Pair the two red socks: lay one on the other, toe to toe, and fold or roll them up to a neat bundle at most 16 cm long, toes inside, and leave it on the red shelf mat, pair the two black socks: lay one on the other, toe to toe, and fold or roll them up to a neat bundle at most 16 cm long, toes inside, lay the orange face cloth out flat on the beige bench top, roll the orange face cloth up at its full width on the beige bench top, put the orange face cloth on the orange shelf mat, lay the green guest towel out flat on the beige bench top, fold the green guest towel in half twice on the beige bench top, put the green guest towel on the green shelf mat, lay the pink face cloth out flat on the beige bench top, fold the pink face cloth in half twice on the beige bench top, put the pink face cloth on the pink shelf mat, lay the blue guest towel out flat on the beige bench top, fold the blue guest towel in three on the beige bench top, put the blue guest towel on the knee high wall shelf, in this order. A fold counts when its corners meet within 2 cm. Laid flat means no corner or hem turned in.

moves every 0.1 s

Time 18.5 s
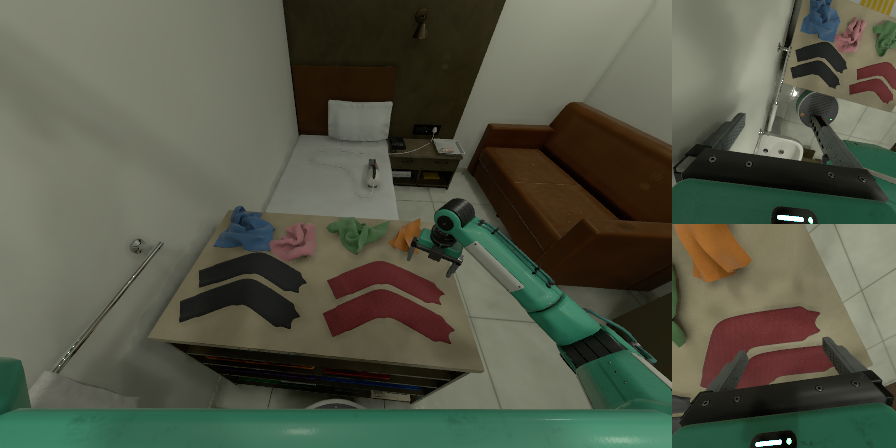C543 R570647353500600500586500449110e623618281 L358490322500600500600500499110e437473293 E500545

Le497484475
Le495485474
Le493486474
Le492487475
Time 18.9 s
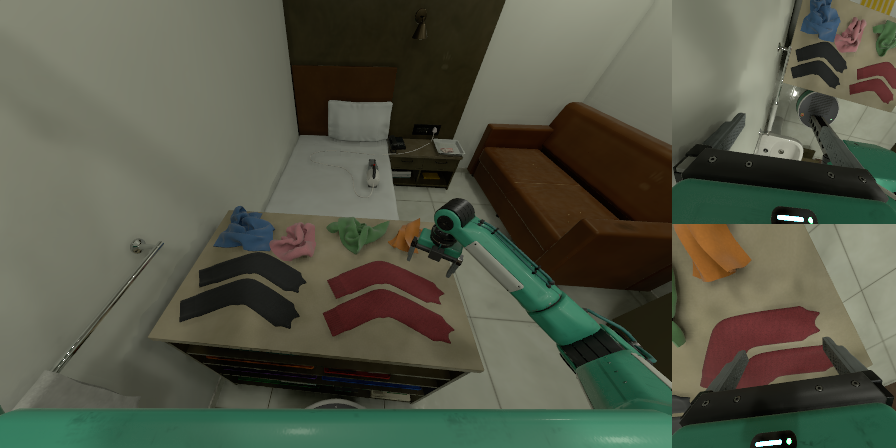C543 R570647353500600500586500449110e623618282 L358490322500600500600500500110e435467282 E500545

L513503508e503493486
L531510521e520502502
L543513530e530507512
L545513532e531509513
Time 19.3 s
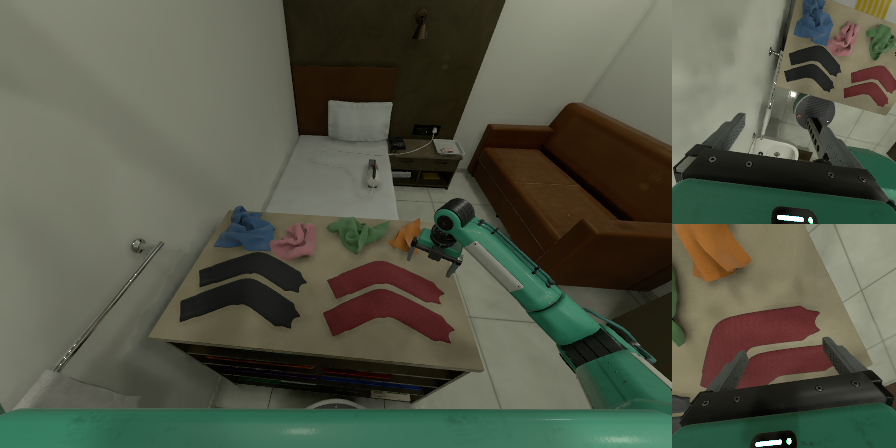C543 R570647353500600500586500449110e623618282 L369494330500600500600500500110e442466280 E500545

L544513530e529510512
L542513528e525508508
L541513528e523508507
L541514528e523511510
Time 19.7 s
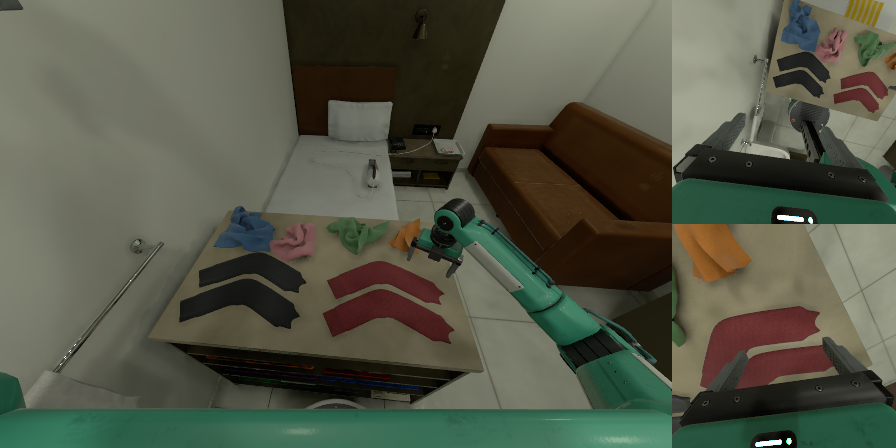C543 R570647353500600500586500449110e623618282 L390501345500600500600500500110e454469283 E500545

L542514529e520511510
L542514529e512505502
L541514529e503499496
L541513528e497497496
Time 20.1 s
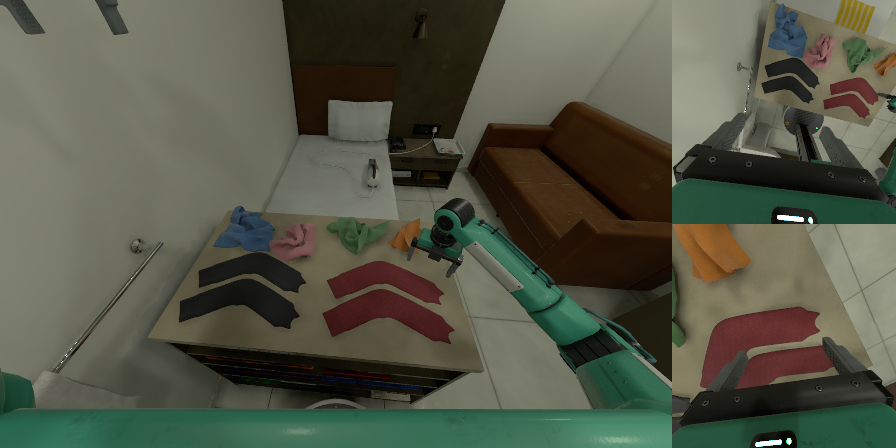C543 R569647353499600500586500449110e623618281 L406506357500600499600500500110e460471283 E500545

L541513528e498500501
L541513529e499503507
L529510521e499504508
L512504508
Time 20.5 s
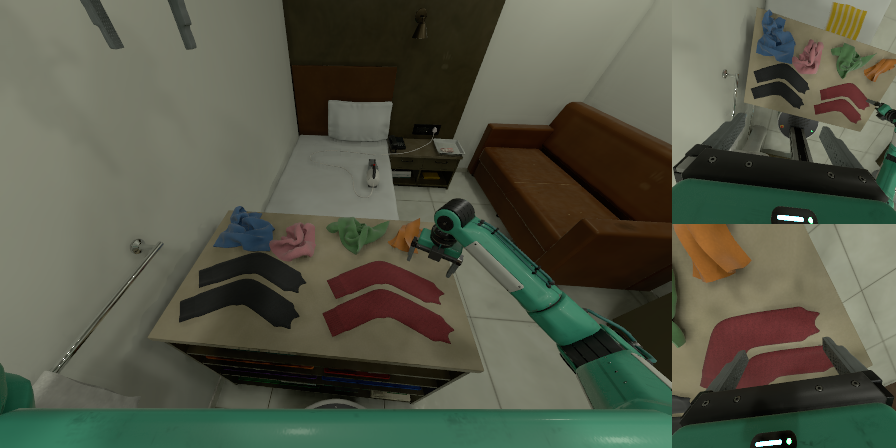C543 R569647353499600500586500449110e623618281 L423512369499600499600501500110e460472284 E500545

hold
hold
hold
hold
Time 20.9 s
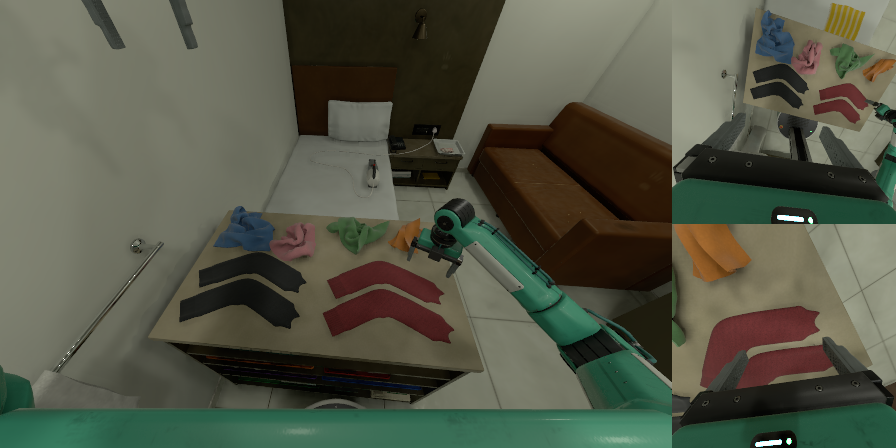C543 R570647353499600500586500449110e623618282 L424512369500600500600500500110e461472284 E500545

hold
L497499499
hold
hold
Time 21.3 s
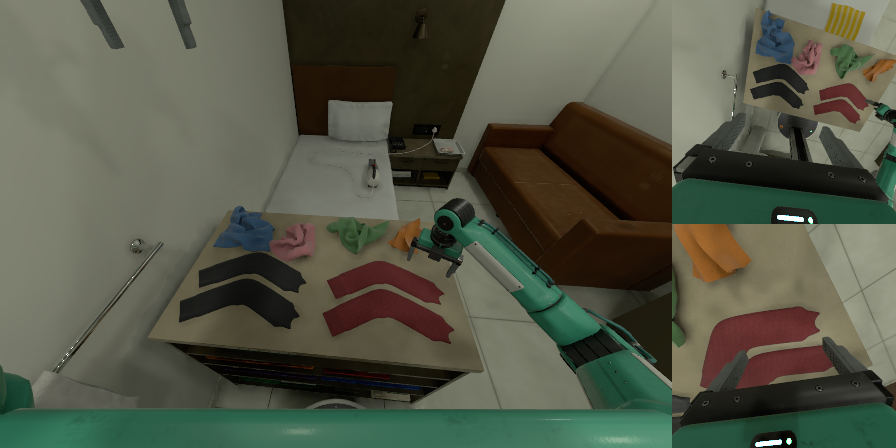C543 R570647353499600500586500449110e623618281 L423512369500600500600500500110e460472284 E500545

hold
hold
hold
L497501501501501500500
L494503507502502501500
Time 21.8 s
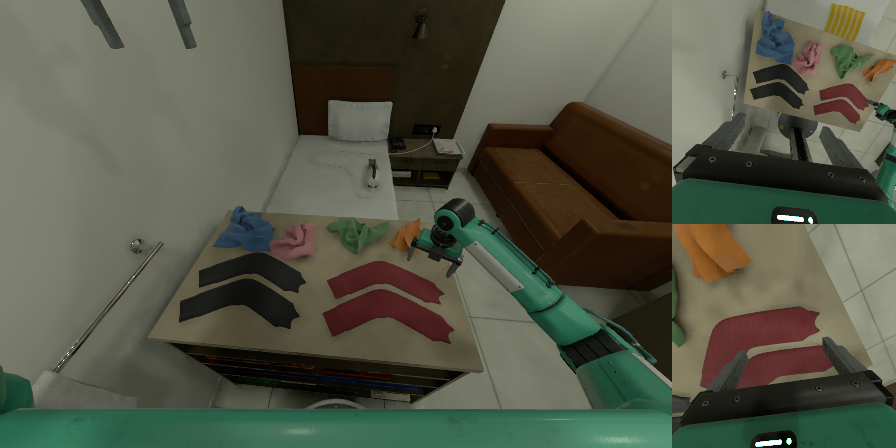C543 R570647353499600500586500449110e623618281 L423512369500600500600500499110e460472284 E500545

L489506516504503502500
L484509525506504504500e496511520
L480513532508506505500e497515525
L477515539509508507500e495518528
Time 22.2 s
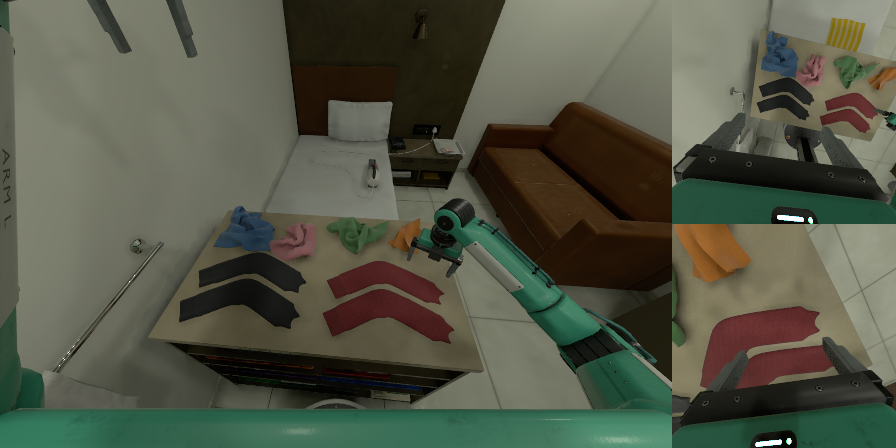C543 R570647353499600500586500449110e623618281 L417516380495600508600505493110e459476291 E500545

L472517545510510509500e492521531
L468519550512512512500e492525534
L465522554512513514500e491530535
L464523558512514516500e490534537
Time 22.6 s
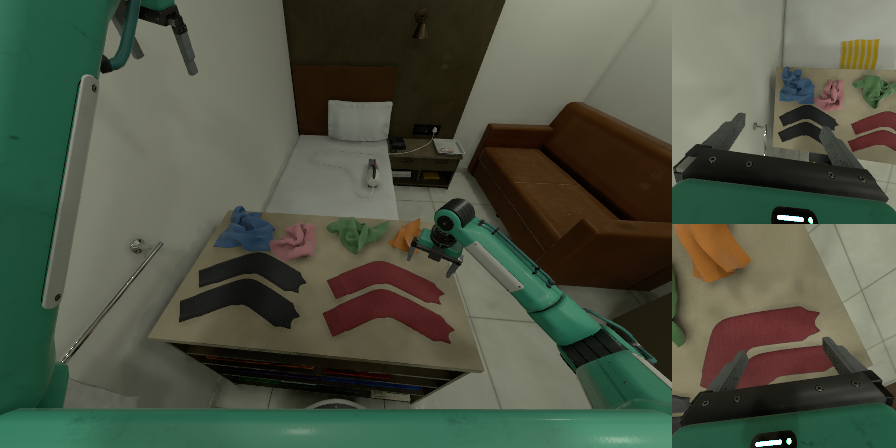C543 R570647353499600500586500449110e623618281 L404524401482595525595524478110e455485304 E500545

L464525560511516519500e490539538
L465526560511517522500e490543537
L468528560510518524500e489547535
L473529559509520526500e489550533
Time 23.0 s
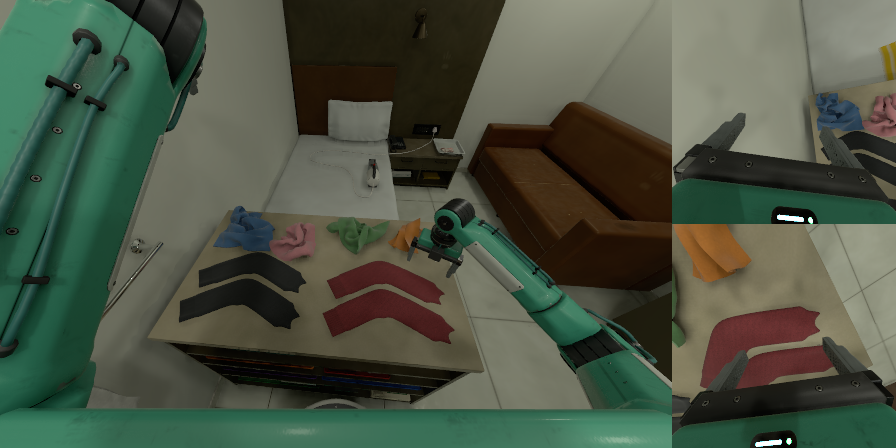C543 R570647353499600500586500449110e623618281 L390535428464582545575554462110e451503319 E500545

L478532557507521527500e489554531
L484534554506521528500e489556528
L492537550505521528500e489557523
L500540545504521528500e488557519
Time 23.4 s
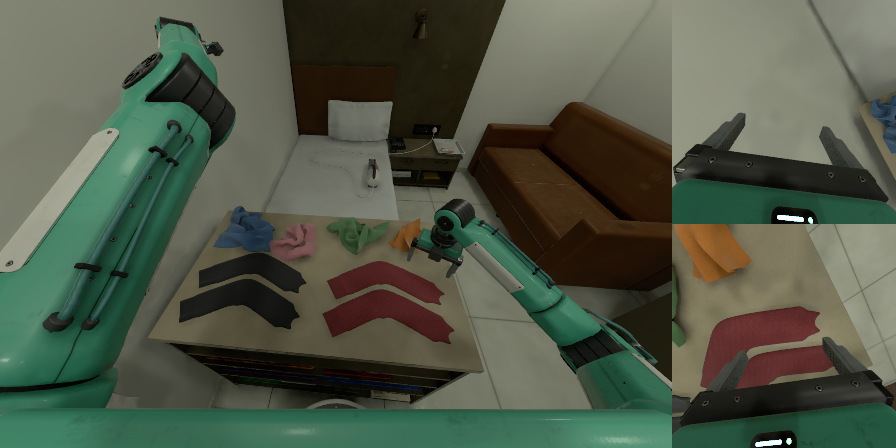C543 R570647353500600500586500449110e623618281 L384551452452560564533580450110e447525330 E500545

L506543540503521527500e488557515
L512545535502520525500e487555512
L517546529502519524500e488552508
L519547522502518522500e489549505
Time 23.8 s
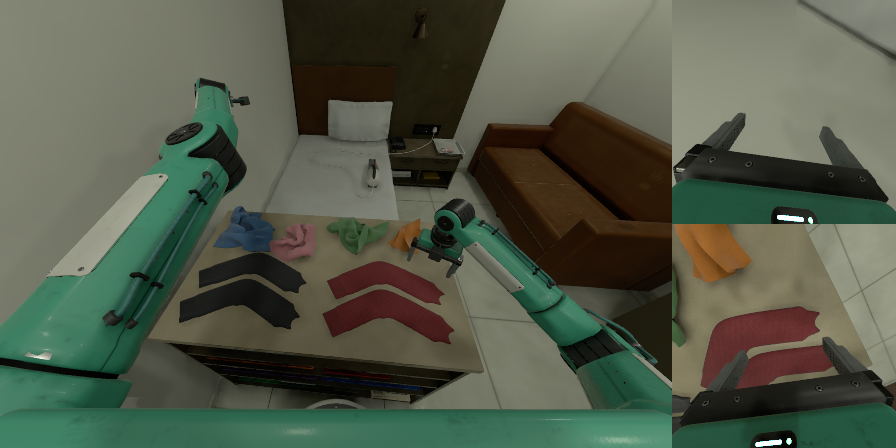C543 R570647353500600500586500449110e623618281 L389570468454540579486585449110e443546335 E500545

Re498501503 L521545516501517519500e489546502
L521541511501515516500
L520538506501512514500
L516532502501510511500
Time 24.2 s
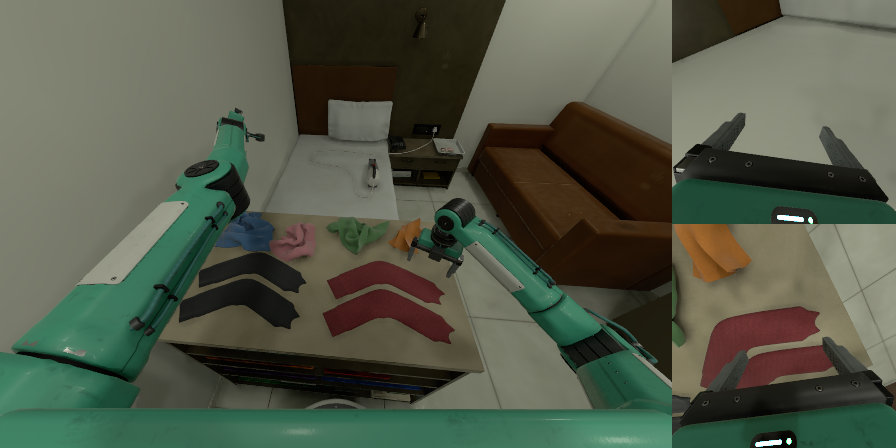C543 R570647353499600500586500449110e623617281 L398589475464529589455578456110e440562336 E500545

L513524499501508508500
L508515497500505505500
L505507496500503503500
hold
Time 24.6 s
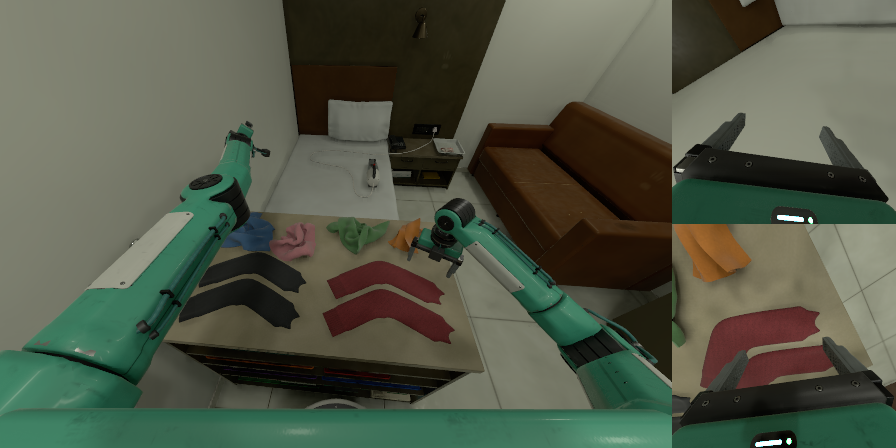C543 R570647353499600500586500449110e623617281 L402597476469525592444573461110e439568335 E500545

L500499495
hold
hold
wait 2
L498498495
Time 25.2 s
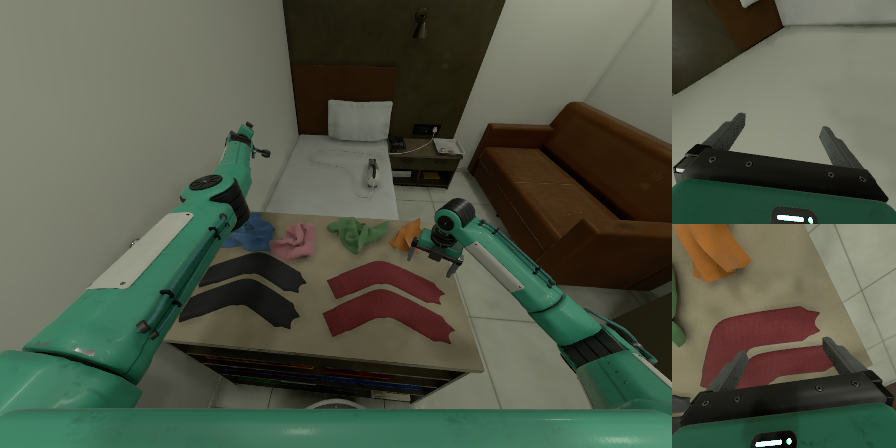C543 R570647353499600500586500449110e623617281 L402597476469525592444573461110e439568335 E500545

L496497495501500501500
L492495494501500504500
L487493494502500506500
L483490493503500509500
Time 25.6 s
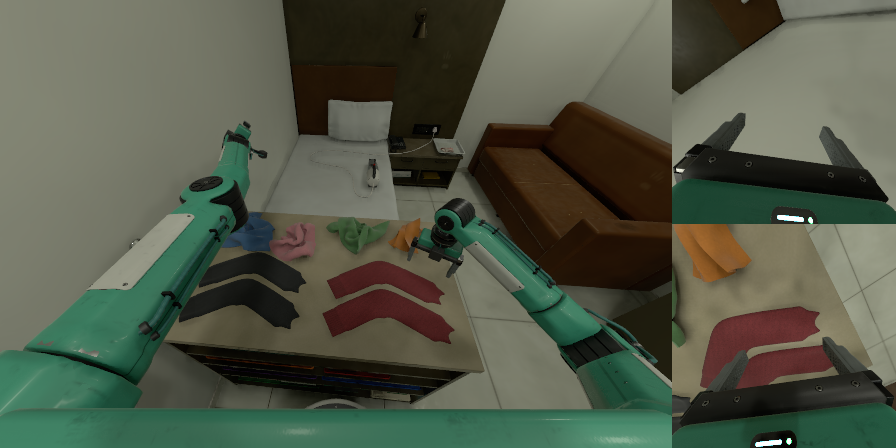C543 R570647353499600500586500449110e623617281 L399596476468522592441571462110e438569335 E500545

L480488492504500511500
L478484491505501513500
L477480491506501516500
L478476490506502519500
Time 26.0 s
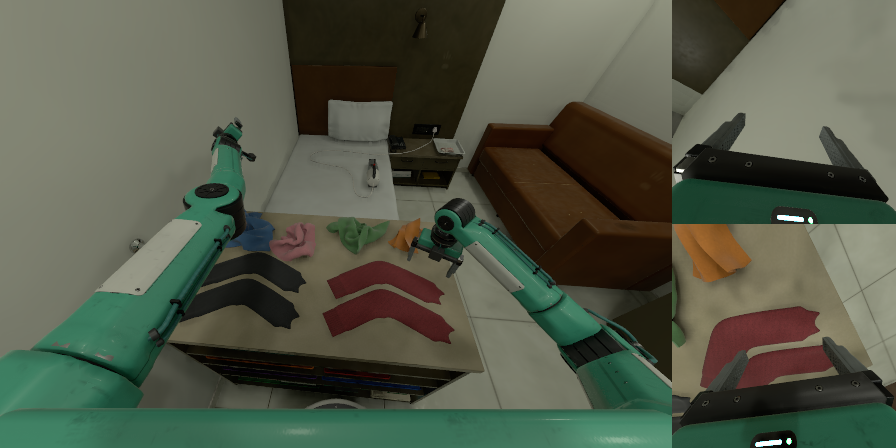C543 R570647353499600500586500449110e623617281 L390590475466509593427560467110e437573335 E500545

L481472489506503521500
L484467488507504523500
L491463487507506525500e496515497
L498461487507507527500e495518496
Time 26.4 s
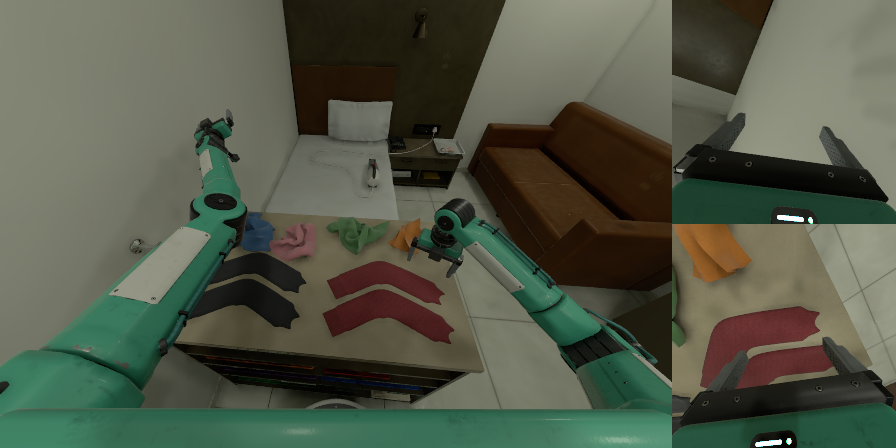C543 R570647353499600500586500449110e623618281 L384575471474487596407530479110e437578334 E500545

L509459487507509529500e495517496
L520460487507511531500e494517496
L532462486506513532500e494516495
L544466485505515533500e494517495
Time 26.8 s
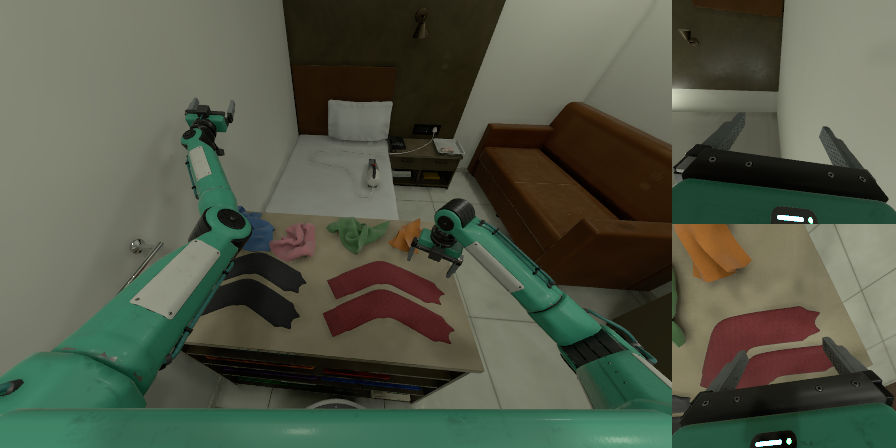C543 R570647353500600500586500449110e623618281 L394559467500473596401486496110e436586331 E500545

L556471483505517534500e494516495
L566481481503519535500e493517494
L575491478502521535500e494516494
L583502474501522536500e495517493
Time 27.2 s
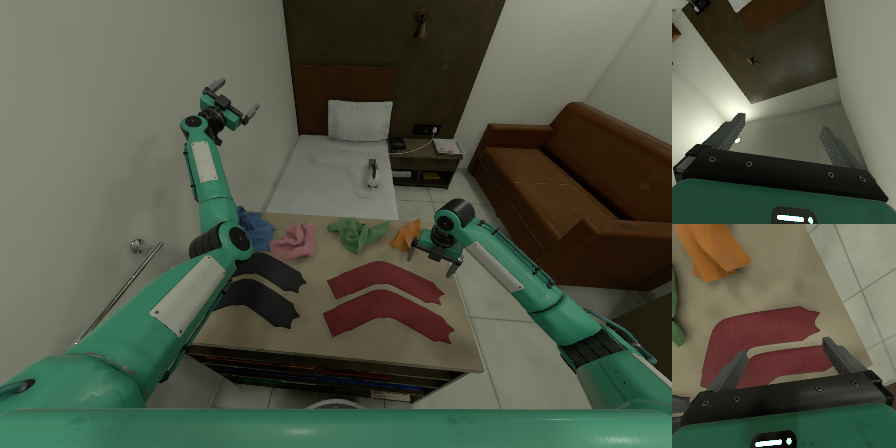C543 R570647353500600500586500449110e623617281 L424553459540480589424439521110e435594329 E500545

L589513469500523536500e495517493
L591525464497524535500e495516492
L589535459495524533500e496514493
L584542455493523531500e496512494
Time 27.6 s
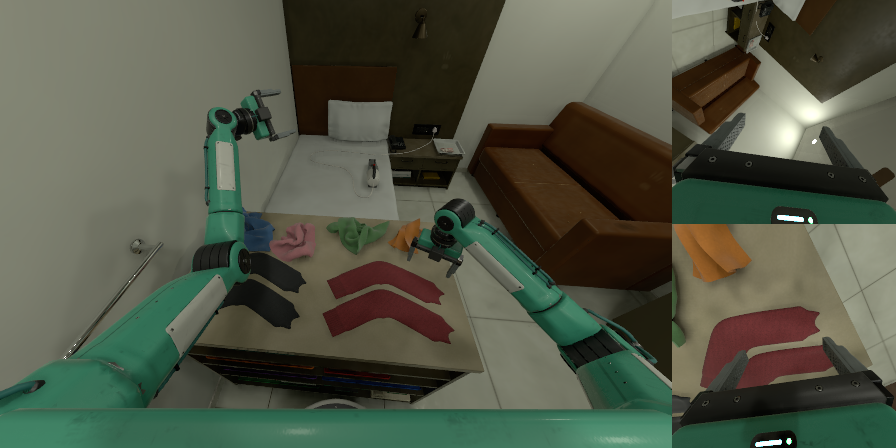C543 R570647353499600500586500449110e623618281 L462565443570513570474413542110e433603325 E500545

L577548452491522530500e496511494
L569554448489521529500e497510495
L561558445488519528500e497510495
L552560442489517528500e497510494
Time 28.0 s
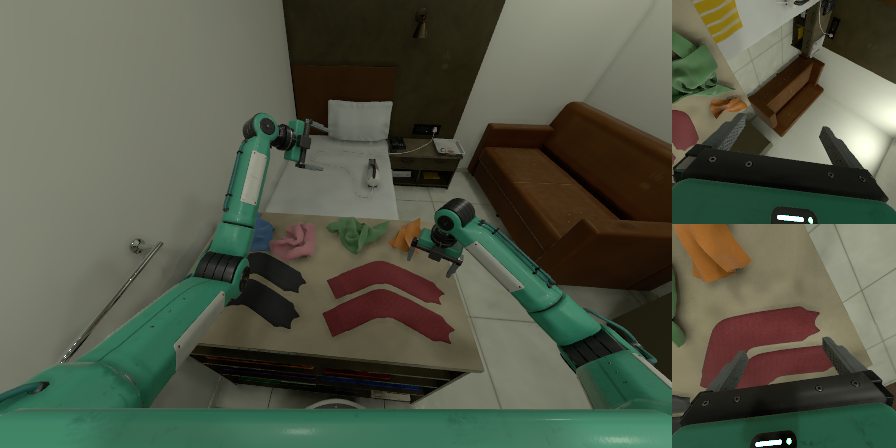C543 R570647353499600500586500449110e623617281 L491588421571554545525421556110e432608321 E500545

L543561440489516528500e498509493
L534560439489515526500e499509494
L526558439490514525500e498509494
L518555441490513524500e498509494
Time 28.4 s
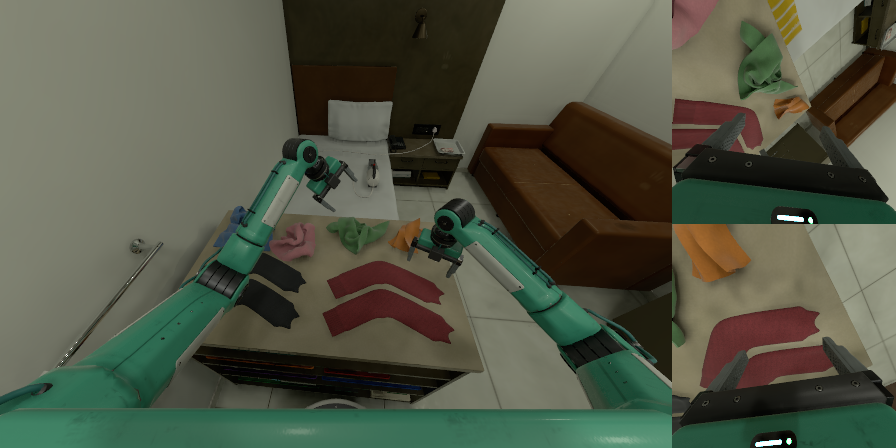C543 R570647353499600500586500449110e623618281 L504611399554581524559443557110e431614318 E500545

L512550443491511523500e499508494
L507545446493510521500e500507494
L503540450493509520500e499507494
L499536455494508518500e500506495
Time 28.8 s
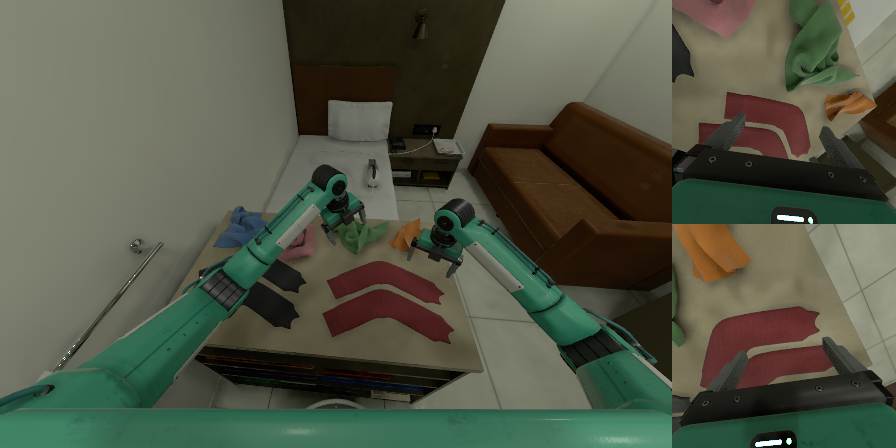C543 R569647353499600500586500449110e623618281 L508632376527596509581472551110e430618315 E500545

L497530460495507515500e499506496
L496525465496506513500e499505496
L495520470497505511500e500504497
L495515476498504509500e500503497
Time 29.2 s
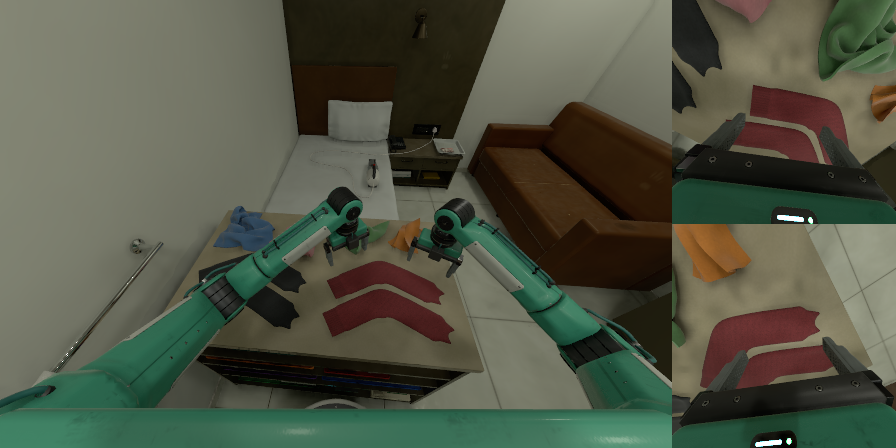C543 R569647353499600500586500449110e623618281 L506644360506600502590494544110e429620313 E500545

L496510482498503507500e501502498
L497507487498502505500e501501500
Le501500500
L499500497
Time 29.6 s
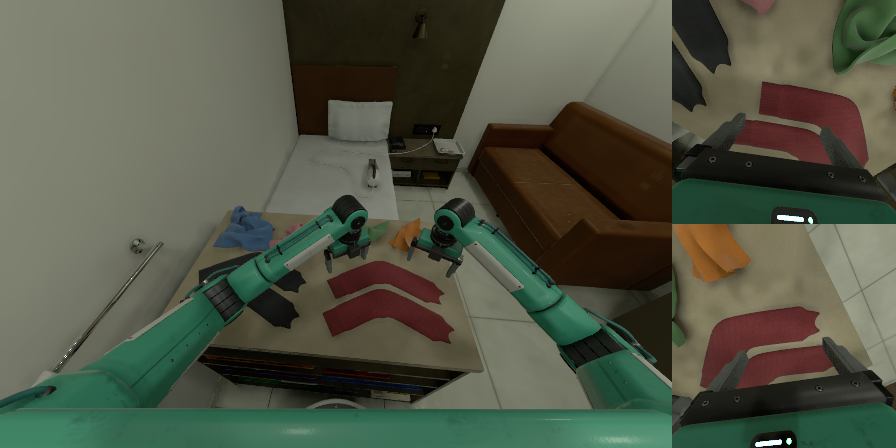C543 R569647353499600500586500449110e623618281 L505647356500600500591500542110e429621312 E500545

hold
hold
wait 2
R499508500500500499486e502497501 L500509500500500500486e496496503
R498518501500500499472e505494501 L501518501500500500472e493495504
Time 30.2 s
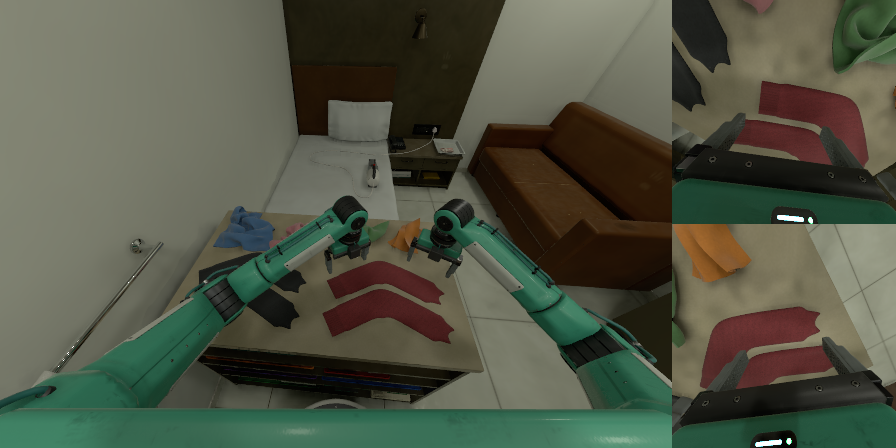C543 R569648353500600500586500449100e623617282 L506648356500600500591500542104e428621312 E500545

R499522501e503498499 L500522502e495498501
R499522501500500500486e499503497 L501521501500500500485
R498522500 L501521500
R498522500501500500486 L502521500501500499486
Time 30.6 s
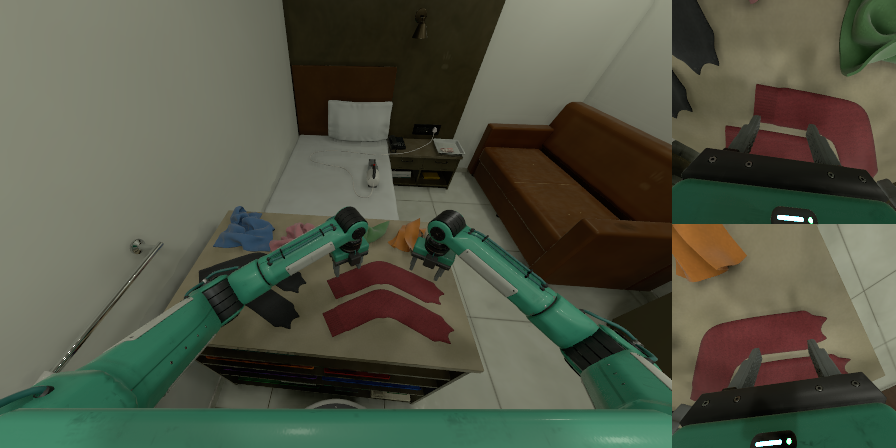C543 R569657354500600499586500449068e624618280 L507657357499600499591501542068e428621312 E500545

R498522501 L502522501
R498522500500500500486 L502522501500500500486
R498521501 L501521500
R498520501 L501520500
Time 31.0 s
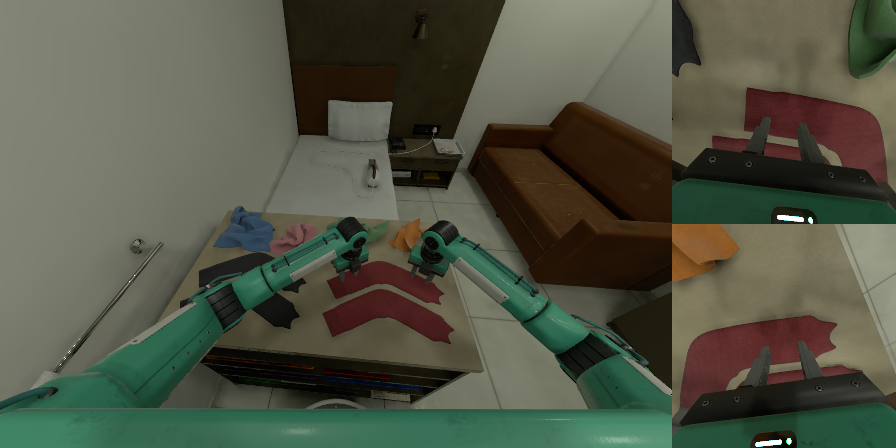C543 R569669355500600499586500449040e622621279 L508668357500600499591501542040e429624309 E500545

R499515500 L501515500
R499509499 L500509499
R499506499 L499506499
R499506499 L499507499
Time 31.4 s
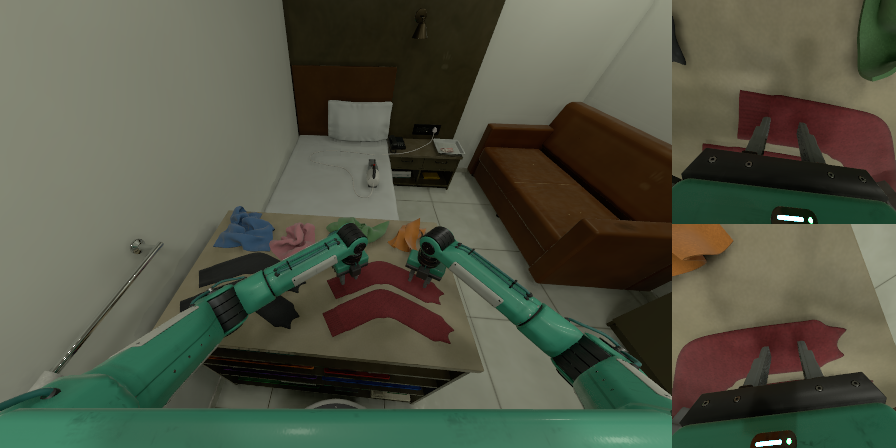C543 R568674355500600500586500449040e621622278 L508674358500600500591501542040e430625308 E500545

R499506499 L499507499
R499506499 L499506499
L499503499
R499501499
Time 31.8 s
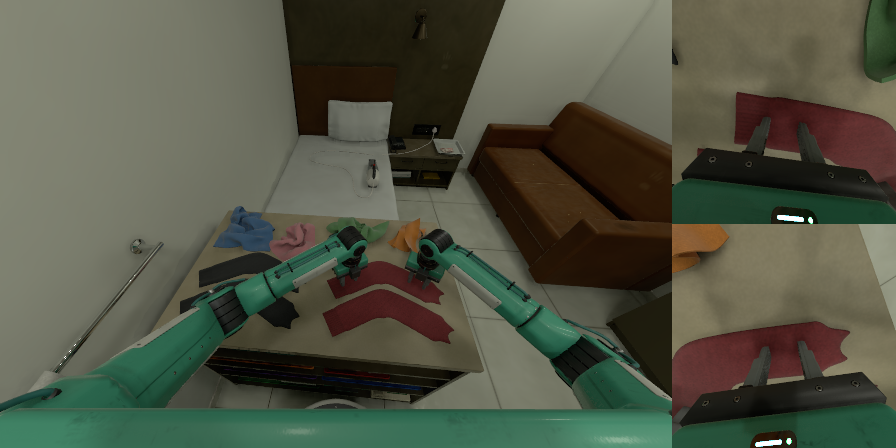C543 R568676355500600500586500449040e620623278 L508676358500600500591500542040e430626308 E500545

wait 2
L499501500
R499502499 L499502500
L499503499
R499503499 L499504499
hold
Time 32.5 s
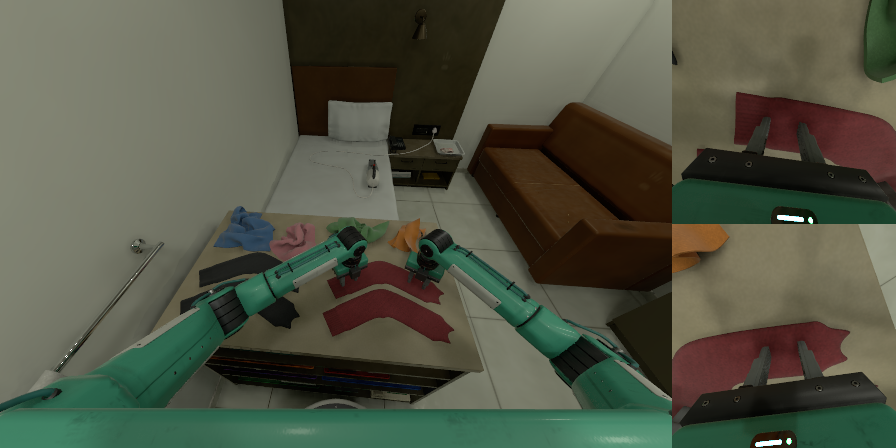C543 R569676356500600500586500449040e620623278 L508676358500600500591500542040e430626308 E500545

hold
R498503500500500500492 L500504500500500500492
R497503500500500500490 L501504500500500500490
R497503500500500500492 L501504501
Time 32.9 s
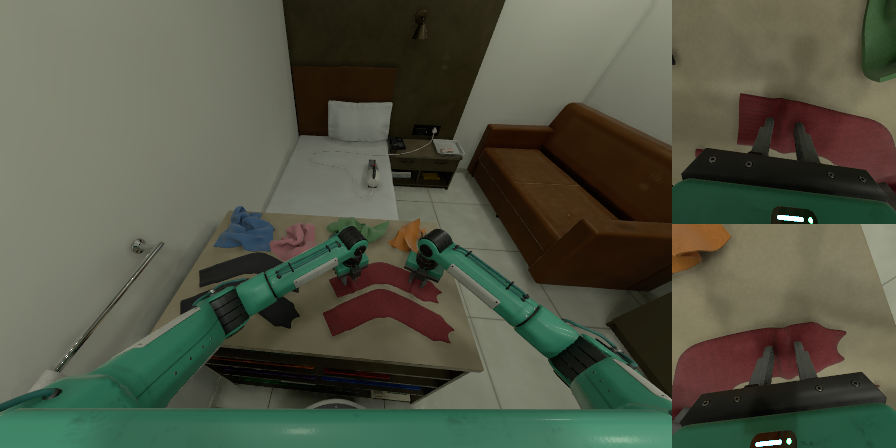C543 R568676356500600500586500449027e620623279 L509676359500600500591500542030e431626308 E500545

R497503500500500500490 L501504501500500500490
R497503500 L501503501500500500490
R497502500499500500496 L501503500500500500496
R496502500 L502503501
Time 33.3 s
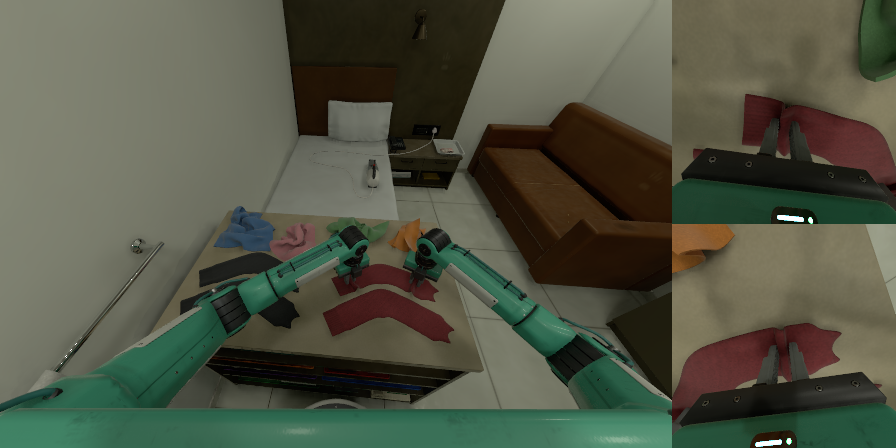C543 R567676356500600500586500449017e619623279 L510676359500600500591500542017e432626308 E500545

R497502500500499500494 L502503501500500500493
R497502501 L502503501
R497502501500500500496 L501503500500500500497
R497502501 L502503500
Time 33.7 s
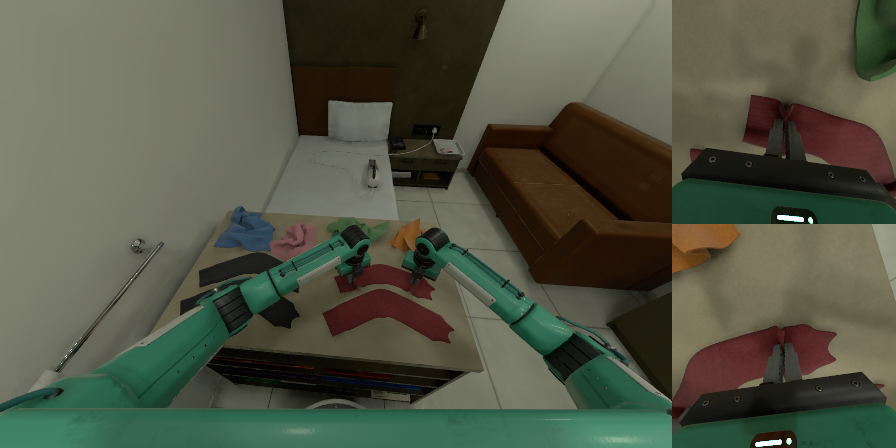C543 R566676357500600500586500450005e618624280 L511676359500600500591500542006e433626309 E500545

R497502500 L502503500
R496502500 L502503501
L502503501
hold
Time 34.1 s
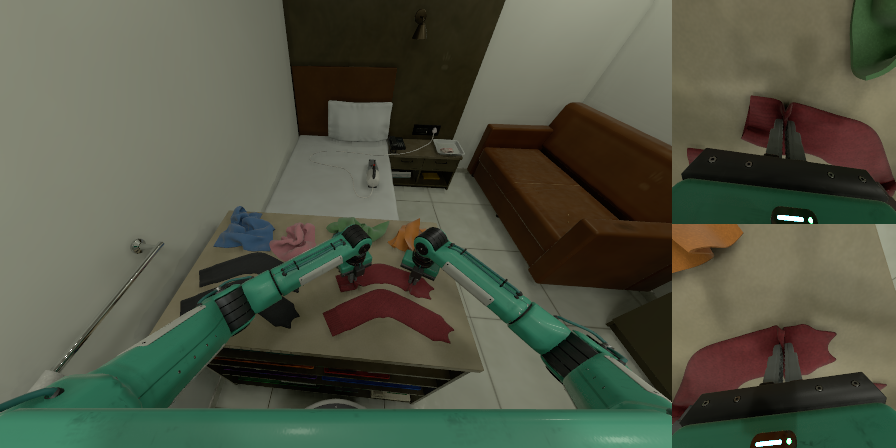C543 R565676357500600500586500450005e618624281 L512676360500600500591500542006e434625309 E500545

R498502499
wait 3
R499496499 L499497499
R499490499 L499490499
R499486500 L499485499500500500495e497494506
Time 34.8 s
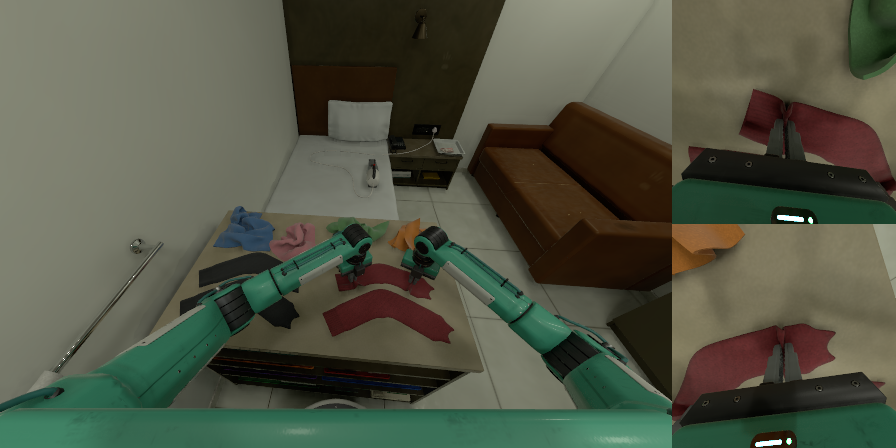C543 R565675357500600500586500450005e618623280 L512675359500600500591500542005e434625309 E500545

R499484499500500500495 L499484499
R499483499 L499484499
R499484499 L499484499
R499484499 L499485499
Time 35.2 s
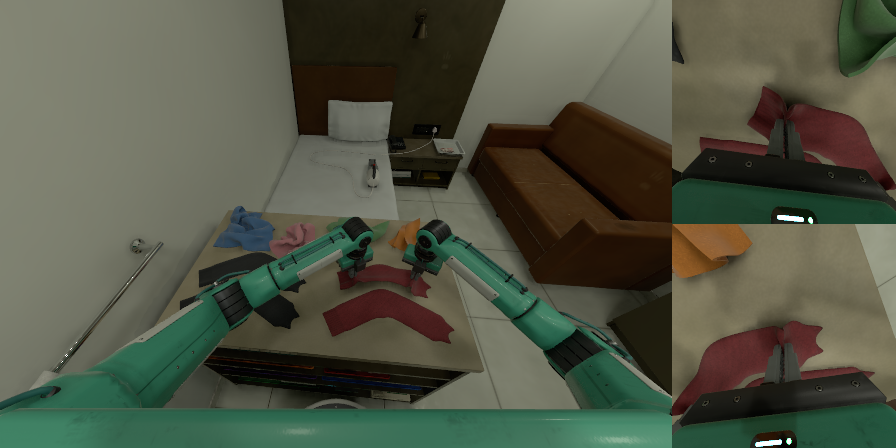C543 R565669357500600500586500450003e619622281 L512669359500600500591500542004e433623311 E500545

R499485499 L499486499
R500491499 L499491499
R500497498
hold
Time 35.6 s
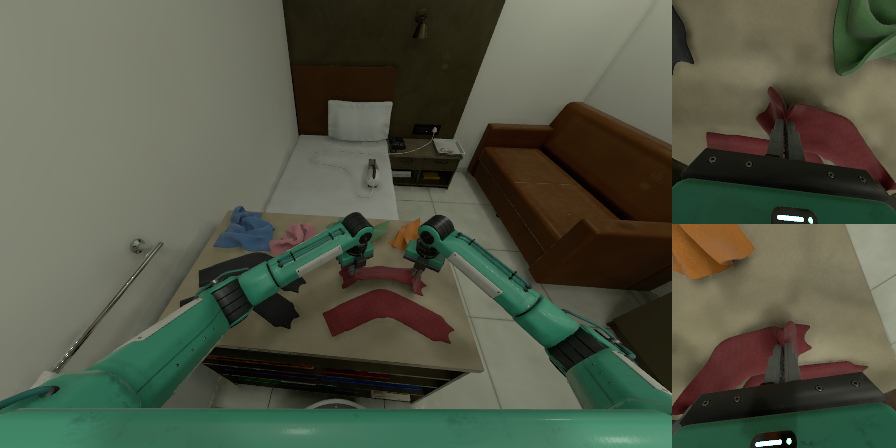C543 R565664357500600500586500450003e619621282 L512664359500600500591500542004e433622312 E500545

R499499499
hold
R499498499 L500498499
R498492497 L499491497
R498484495 L499483494
